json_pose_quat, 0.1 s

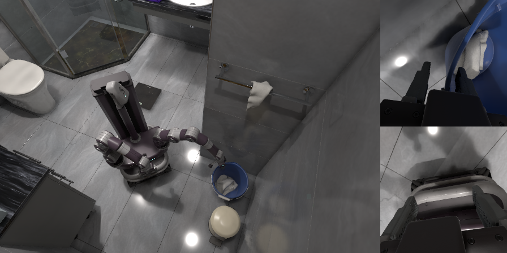R 286 15 385, 0 0 -100, 0 -100 0, 94. L 393 570 226, 10 20 -97, 99 -4 9, 44. Camera 878 92 1950, -46 19 -87, 39 92 0
{"right": {"position": [0.286, 0.015, 0.385], "rotation": [0.001, 1.000, 0.000, 0.000], "gripper": 0.094}, "left": {"position": [0.393, 0.570, 0.226], "rotation": [0.037, -0.713, -0.692, -0.106], "gripper": 0.044}}

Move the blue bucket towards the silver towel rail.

{"left": {"position": [0.391, 0.570, 0.246], "rotation": [0.024, -0.712, -0.693, -0.116]}}
